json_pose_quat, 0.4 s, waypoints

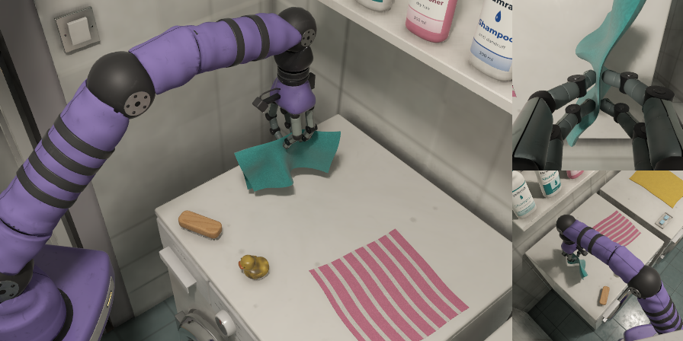R 497 408 167, 0 0 -100, -73 68 0, 4, tips 18 -7 147, 18 13 147, -18 9 147, -18 -10 147. Camera 570 -466 941, -12 70 -71, 99 15 -2
{"arm": {"position": [0.497, 0.408, 0.167], "rotation": [0.000, -0.399, 0.917, 0.001], "gripper": 0.004, "thumb": [0.018, -0.007, 0.147], "index": [0.018, 0.013, 0.147], "middle": [-0.018, 0.009, 0.147], "ring": [-0.018, -0.010, 0.147]}}

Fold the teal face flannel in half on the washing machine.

{"arm": {"gripper": 0.000, "thumb": [0.018, 0.004, 0.142], "index": [0.018, -0.002, 0.141], "middle": [-0.018, -0.008, 0.140], "ring": [-0.018, 0.006, 0.140]}}
